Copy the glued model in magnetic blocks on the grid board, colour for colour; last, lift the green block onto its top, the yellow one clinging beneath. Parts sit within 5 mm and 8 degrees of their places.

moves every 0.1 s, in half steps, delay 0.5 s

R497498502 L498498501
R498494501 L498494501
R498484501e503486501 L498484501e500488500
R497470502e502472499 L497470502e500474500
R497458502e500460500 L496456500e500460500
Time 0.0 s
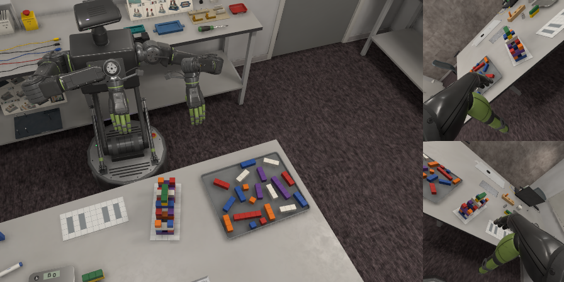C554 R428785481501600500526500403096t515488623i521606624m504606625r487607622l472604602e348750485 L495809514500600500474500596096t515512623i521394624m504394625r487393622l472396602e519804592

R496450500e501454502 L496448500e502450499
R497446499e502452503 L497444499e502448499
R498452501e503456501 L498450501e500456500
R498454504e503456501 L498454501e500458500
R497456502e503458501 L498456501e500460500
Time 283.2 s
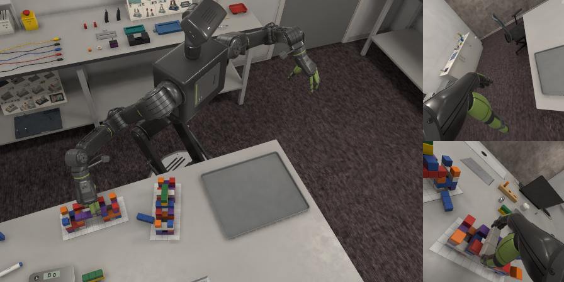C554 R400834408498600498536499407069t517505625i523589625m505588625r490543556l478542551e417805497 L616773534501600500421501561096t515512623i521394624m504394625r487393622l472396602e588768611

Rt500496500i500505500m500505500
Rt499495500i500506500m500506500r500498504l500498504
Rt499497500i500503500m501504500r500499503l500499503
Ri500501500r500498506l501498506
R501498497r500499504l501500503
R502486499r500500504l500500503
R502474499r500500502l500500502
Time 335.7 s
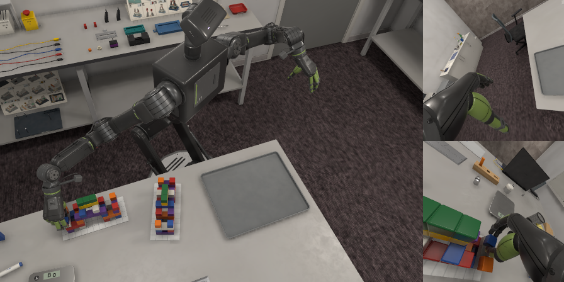C554 R372840392500600499515499401025t515528625i524567625m506567625r490540566l478539559e407800477 L616773534501600500421500561096t515512623i521394624m504394625r487393622l472396602e588768611

R502498499500496500500r500500497l501500497
R503498498500490500500m499486494r500500497
R502496496500484500500i498485495r500500497l500500498
R502498496500482500500r500500497l500500498
R502498496500482500500
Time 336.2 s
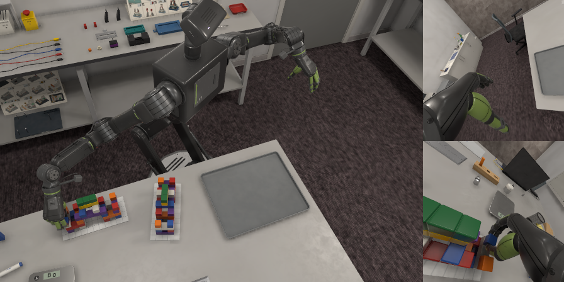C554 R372840392500600499516499401020t515531624i523565625m507565625r490540564l479539557e407800477 L616773534501600500421500561096t515512623i521394624m504394625r487393622l472396602e588768611

R503498498500482500500t503528488r500501497l500501498
R503496498500486500500
R502498499
Rr500501499l500501499
hold
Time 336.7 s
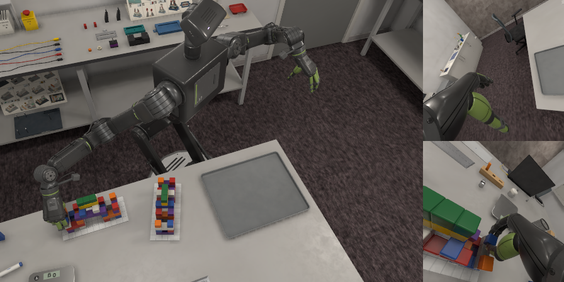C554 R372840391500600499527499404019t515531624i523566625m506565625r490540560l479540554e405799476 L616773534501600500421500561096t515512623i521394624m504394625r487393622l472396602e588768611

hold
R500498500500506500500r499501499l500501499
R501498502500512500500
R501498502500514500500
R503498501500514500500
R503498501500514500500
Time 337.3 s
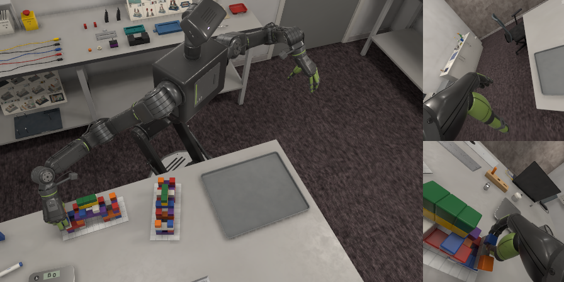C554 R373840391500600499535499406019t515531624i523566625m506565625r490541557l478541552e404798474 L616773534501600500421500561096t515512623i521394624m504394625r487393622l472396602e588768611

R501498502500512500500
R500498500500508500500
hold
hold
hold
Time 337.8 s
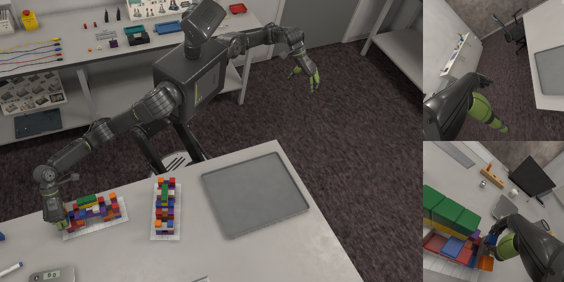C554 R372840391500600499525499403019t515531624i523566625m506565625r490542556l478542551e405799476 L616773534501600500421500561096t515512623i521394624m504394625r487393622l472396602e588768611

R501498502496500500500
R502498503490500499500
R502498503489500497500
R502498503490500499500t502528488r500501499
R501500502494496499500
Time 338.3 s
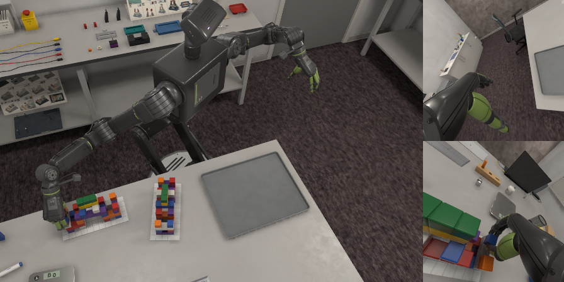C554 R372840392500600498519498402019t515531624i523566625m506565625r490542556l478542551e406800477 L616773534501600500421500561096t515512623i521394624m504394625r487393622l472396602e588768611

R502500499497492499500
R502498499500488500500
R503498501500490500500
R502498499500494500500
hold
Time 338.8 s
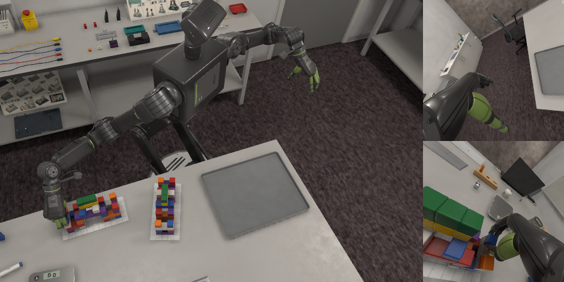C554 R372840392501600491520491402019t515531624i523566625m506565625r490542556l478542551e408802479 L616773534501600500421500561096t515512623i521394624m504394625r487393622l472396602e588768611

hold
hold
R502498499500492500500
R502498499500486500500
R500498500500484500500
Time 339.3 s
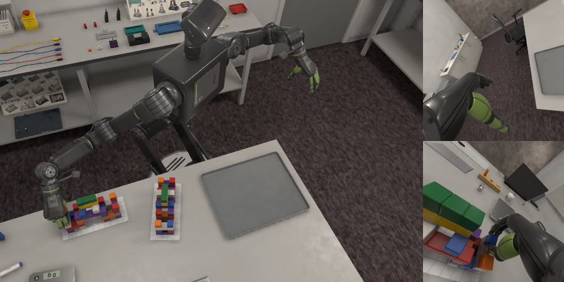C554 R372840392502599490527490404019t515531624i523566625m506565625r490543555l478542551e407801478 L616773534501600500421500561096t515512623i521394624m504394625r487393622l472396602e588768611

R500500500500486500500
R501498497506490501500
R502498496509496504500
R504500495510500505500
R502500496510500505500
R502498496507500503500
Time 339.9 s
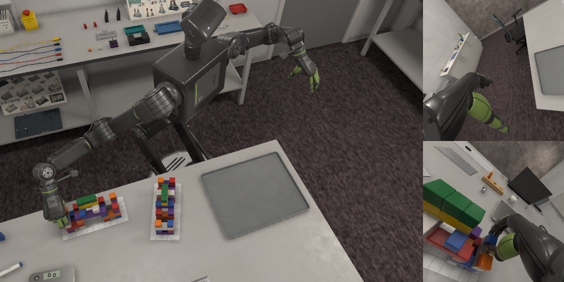C554 R372840392503599490535490407019t515531624i523566625m506565625r490543555l478542551e406799476 L616773534501600500421500561096t515512623i521394624m504394625r487393622l472396602e588768611

R502498499
hold
hold
Rt501514496i500492498m500492498
Rt500501500i500499500m500499500
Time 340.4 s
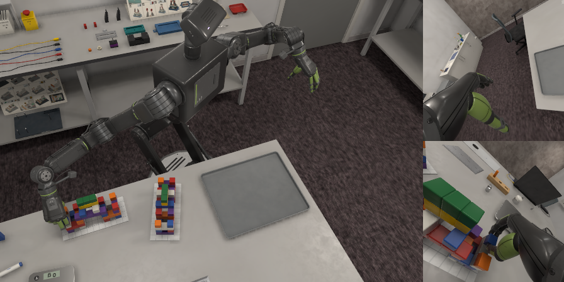C554 R372840392500600497539498408019t515531624i523566625m506565625r490543555l478542551e403797474 L616773534501600500421500561096t515512623i521394624m504394625r487393622l472396602e588768611

Rt500498500i500502500m500502500
Rt500497500i499504500m500504500
Rt500497500i500505500m500504500
Ri500503500
Rt500496500i501500500m500501500r500499504l501498503
Ri500499500l501497504
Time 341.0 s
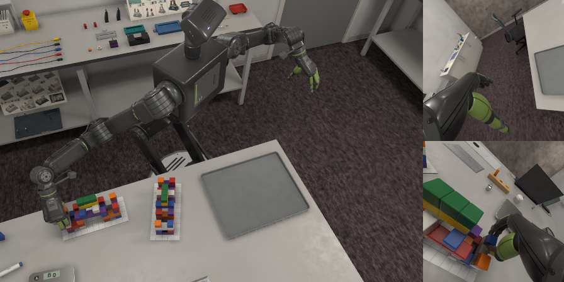C554 R372840392500600498539499408021t515530624i524566625m506566625r490543555l478542551e403797474 L616773534501600500421500561096t515512623i521394624m504394625r487393622l472396602e588768611

R502492499r500498506l500499503
R502480499r500500504l500499502
R502466499r500500503l500500502
R503458501r500500502
R503444501r500500502l500500502
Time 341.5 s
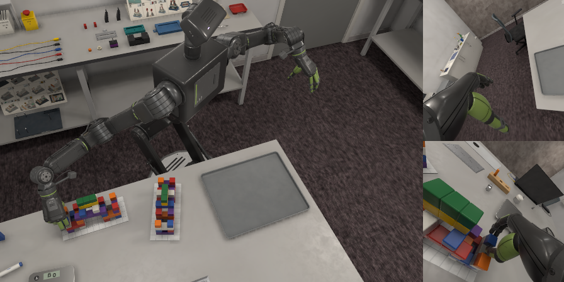C554 R372840392500600498539499408030t515526624i523571625m506570625r490543556l478542551e403797474 L616773534501600500421500561096t515512623i521394624m504394625r487393622l472396602e588768611

R503424501r500500502e486480499
R518412510502502499500r500500502l501500502
R544406525e499496524
R569424544500502500500r500499501e517520534
R587460557500502500500l500500501e534538552
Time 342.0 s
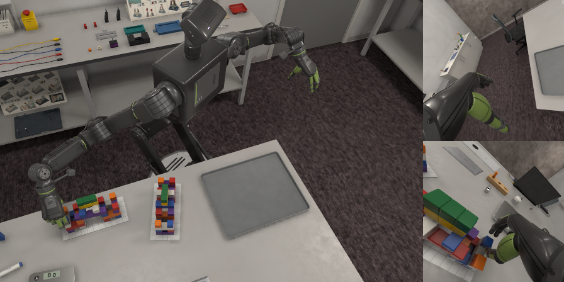C554 R373834392500600498539499408032t514524624i523570625m506570625r490541563l478540556e402795474 L616773534501600500421500561096t515512623i521394624m504394625r487393622l472396602e588768611

R584492556502502499500
R565512540l500499501
R540516523501500497500
hold
hold
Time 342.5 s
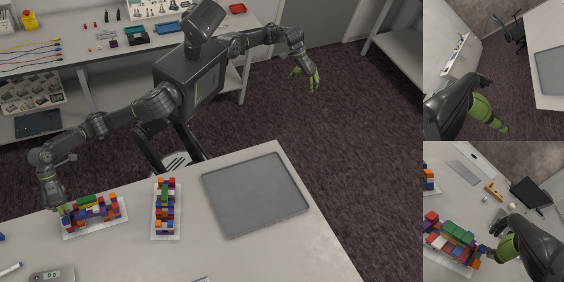C554 R381813397500600498538499407032t514524624i523570625m506570625r490541566l479540558e401793479 L616773534501600500420500561096t515512623i521394624m504394625r487393622l472396602e588768611

R501500497
R502500499
R502512499
R500530500
R498540501
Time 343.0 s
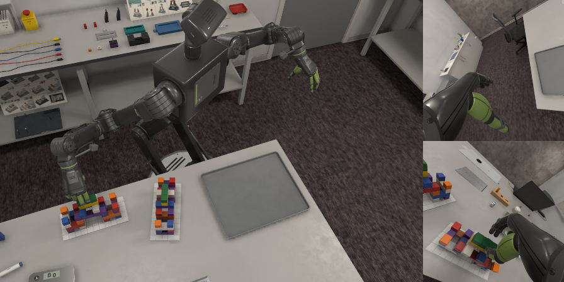C554 R395813407500600498536499407032t515524624i523570625m506570625r490540566l478539560e408800489 L616773534501600500420500561096t515512623i521394624m504394625r487393622l472396602e588768611

R500536500
R502524499
hold
R502502499
hold
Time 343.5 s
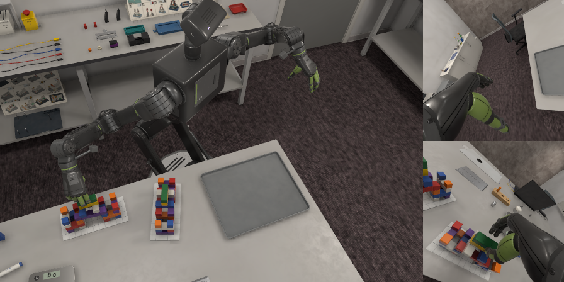C554 R395816407500600499537499407032t515524624i523570625m506570625r490540566l478539560e409801490 L616773534501600500421500561096t515512623i521394624m504394625r487393622l472396602e588768611

hold
Rt500505500i501496500m500495500
hold
Ri500496500m500495500
Rt500504500i500496500m500495500
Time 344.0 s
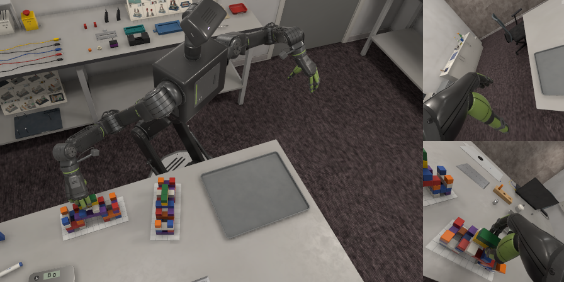C554 R394822407500600499537499407032t515524624i523570625m506570625r490540566l478539560e412803491 L616773534501600500421500561096t515512623i521394624m504394625r487393622l472396602e588768611

Rt500499500i500495500m500499500
Rt501505499i499498500m500497499
Rt502518495i499494498m500492497r500501498l501501498
Rt503529489i498489496m499487494r500500497
R501498497t503530488i498486495m499486493r500500497l501500497
R498498497t503530488i498485495m499484493r500500497l501500498
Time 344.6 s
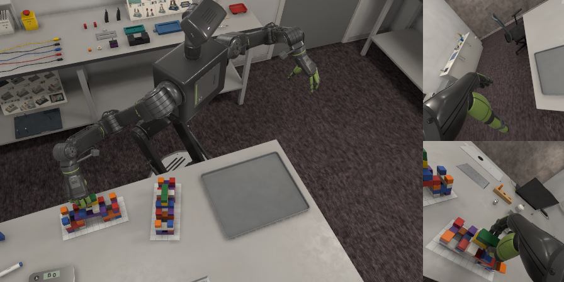C554 R394822407500600499537499407023t515528624i524566625m506565626r490540566l478539560e412803491 L616773534501600500421500561096t515512623i521394624m504394625r487393622l472396602e588768611

Rr500500497l500500498
R498498497r500500497l500500498
R498498497r500500497l500500498
hold
Rr500501497l500501498
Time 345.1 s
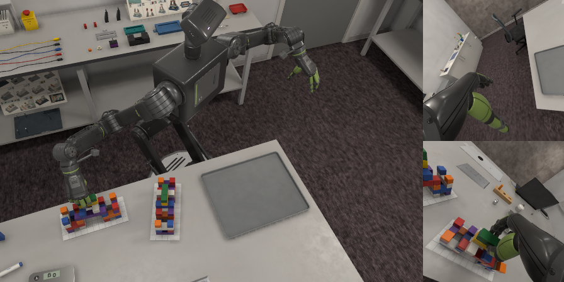C554 R394822407500600499537499407019t515530624i524565625m506564625r490540563l479540557e412803491 L616773534501600500421500561096t515512623i521394624m504394625r487393622l472396602e588768611

hold
hold
R502500496r500501499l500501498
hold
hold
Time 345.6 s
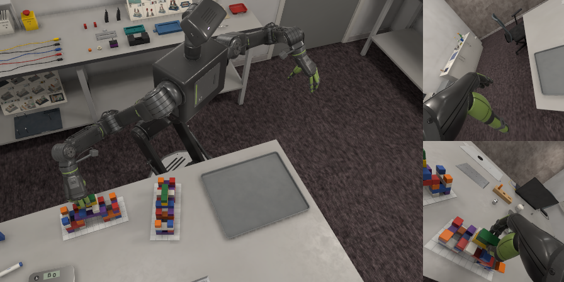C554 R393822407500600499537499407019t515530624i524564625m506564625r490540559l479540554e411802490 L616773534501600500421500561096t515512623i521394624m504394625r487393622l472396602e588768611

Rr499501499
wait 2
Rt501515496i499492498m500492497
Rt499500500i500499500m500499500
Rt500498500i500502500m500502500r501500500
Rt500497500i500504500m500504500
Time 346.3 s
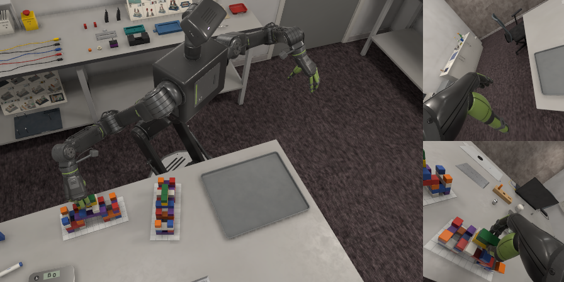C554 R394822406500600499537499407019t515530624i524564625m506564625r490542556l478541551e411802490 L616773534501600500421500561096t515512623i521394624m504394625r487393622l472396602e588768611

Rt500491500i500511500m500510500r500499502l500499501
Rt501490500m500510500r500497503l501498505
Rt501493500i500506500m500506500r500499506l500499504
Rt500498500i500501500r500500504l500499503
Rr500499503l500500502
Rr500500502
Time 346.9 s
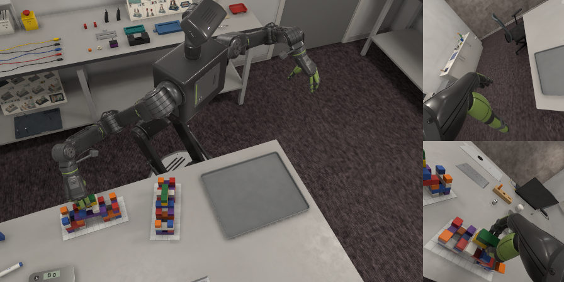C554 R394822406500600499537499407025t515527624i524567625m506566625r490542556l478541551e411802490 L616773534501600500421500561096t515512623i521394624m504394625r487393622l472396602e588768611

R502488496r500500502l501500502
R502468496r500500502
R502446492r500500502l500500502
R498432482l500500502
R495436458r500500501e464472449
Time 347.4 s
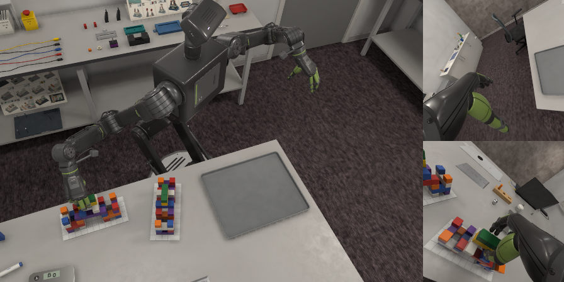C554 R394822406500600499537499407043t515518624i524576626m506576626r490540562l478539556e411802490 L616773534501600500421500561096t515512623i521394624m504394625r487393622l472396602e588768611

R495452430
R493472413
R493484408
R494490410501502502500
R494492414
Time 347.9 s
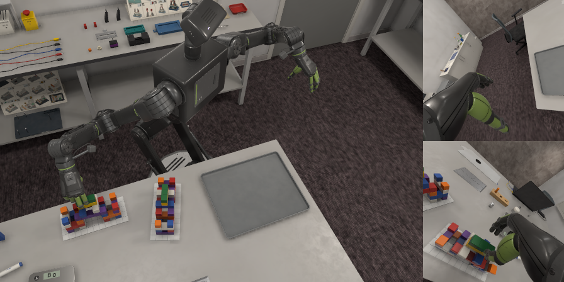C554 R393810403500600499537498407042t515518624i524575626m506576626r490540565l479539559e407798487 L616773534501600500421500561096t515512623i521394624m504394625r487393622l472396602e588768611

R494492426
R498492443
R500494465
R501496486
hold
